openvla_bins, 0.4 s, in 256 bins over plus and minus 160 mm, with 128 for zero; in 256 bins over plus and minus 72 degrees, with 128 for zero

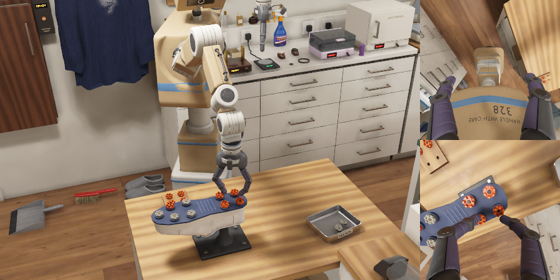R 70 156 1463, 5 87 49, 98 6 -21, 35, tips 0 -26 146, 0 26 146. L 212 -391 1895, 4 87 50, -14 50 -85, 126, tips 0 75 146, 0 -74 147. Base. Camera 1880, -4 -87 -50

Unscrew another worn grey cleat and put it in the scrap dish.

99 128 129 128 135 132 71 128 128 128 128 128 128 128 128 128 128 128 128 255 128 128 128 128 128 128 128 128 128
